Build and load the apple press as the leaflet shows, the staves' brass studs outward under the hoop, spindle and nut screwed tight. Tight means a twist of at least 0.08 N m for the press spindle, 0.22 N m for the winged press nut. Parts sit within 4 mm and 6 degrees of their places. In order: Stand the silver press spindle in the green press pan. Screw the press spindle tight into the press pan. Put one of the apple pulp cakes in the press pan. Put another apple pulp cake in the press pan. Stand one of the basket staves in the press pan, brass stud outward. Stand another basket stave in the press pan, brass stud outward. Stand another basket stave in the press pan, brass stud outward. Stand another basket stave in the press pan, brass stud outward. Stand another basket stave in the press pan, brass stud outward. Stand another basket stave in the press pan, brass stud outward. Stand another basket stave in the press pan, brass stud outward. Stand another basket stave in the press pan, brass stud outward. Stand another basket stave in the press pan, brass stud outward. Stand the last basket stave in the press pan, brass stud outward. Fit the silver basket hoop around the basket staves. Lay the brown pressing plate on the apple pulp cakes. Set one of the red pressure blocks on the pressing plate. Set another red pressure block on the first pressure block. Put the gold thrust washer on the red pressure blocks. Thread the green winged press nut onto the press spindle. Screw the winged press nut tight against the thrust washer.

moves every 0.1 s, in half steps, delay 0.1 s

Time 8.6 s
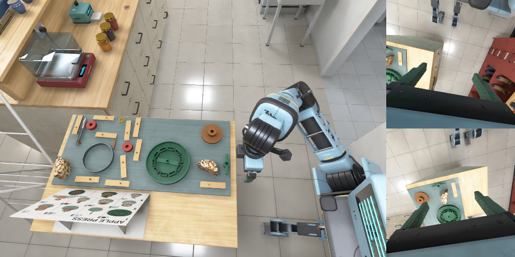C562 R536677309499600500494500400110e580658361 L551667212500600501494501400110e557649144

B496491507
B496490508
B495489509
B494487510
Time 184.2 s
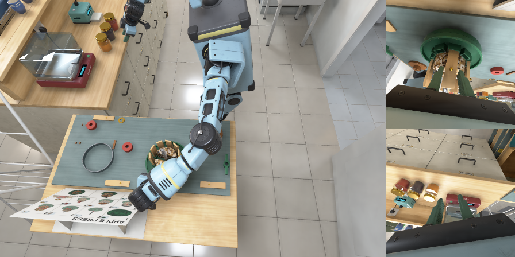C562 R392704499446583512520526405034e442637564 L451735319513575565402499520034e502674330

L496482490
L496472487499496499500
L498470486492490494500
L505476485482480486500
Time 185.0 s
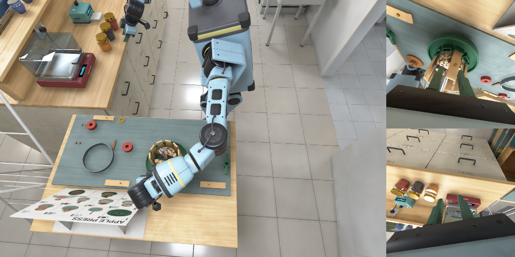C562 R392704499446583512520526405034e442637564 L457727313511588547403520484034e516675329

L569510487459450467500
L577518490459450467512e573524510
L583524491459452469500e570512512
L586528491459452469500e562490512
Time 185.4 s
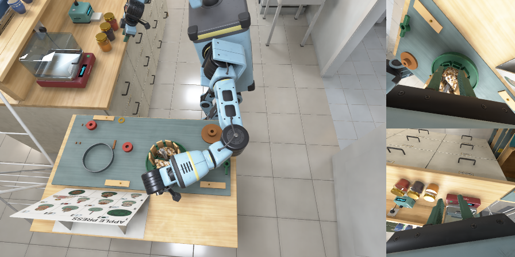C562 R392704499446583512520526405034e442638564 L471730311518595527420530448046e533679331

L584528492459452467500e549468510
L580532493459452467500e538468509
L571534493459452469500e525480507
L564538494461452468500e508492503
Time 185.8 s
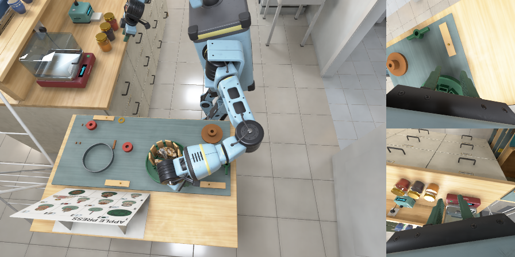C562 R392704499446583512520526405034e442638564 L491738309538593505457522412046e542673333

L550534496463454471500
L536530498466460474500
L520522498474468480500
L508514500482478486500
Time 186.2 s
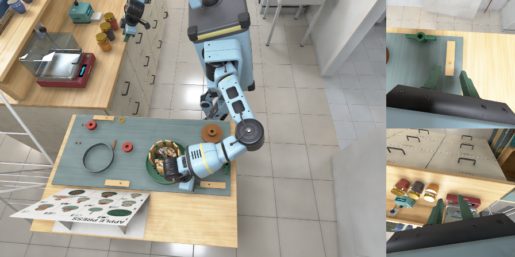C562 R392704499446583512520526405034e442638564 L499745308554584498489504401046e539672332

L503508500491490492500
hold
L500500500500498500500
hold
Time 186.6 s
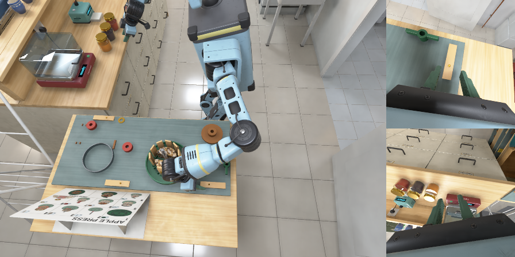C562 R392704499446583512520526405034e442638564 L500746308557582497494500400046e537672331

L500500500
hold
L503508500
L510524502
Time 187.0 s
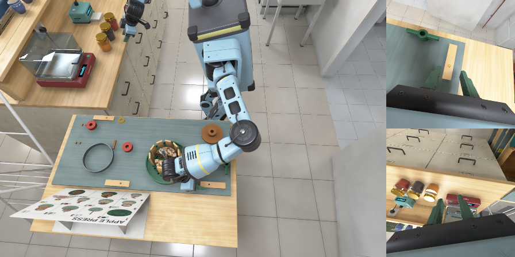C562 R392704499446583512520526405034e442638564 L500747308557582497495500400046e537672331

L515538502500502500500
L515540502499502501500
L515538502
L514534501
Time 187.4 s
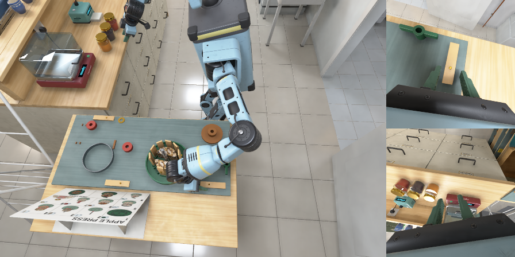C562 R392704499446583512520526405034e442638564 L503755309557582496494500400046e537672331

L510528499501500501460e500506500
L506514500501500501460
L500504500500500500460
L500500500500500500470
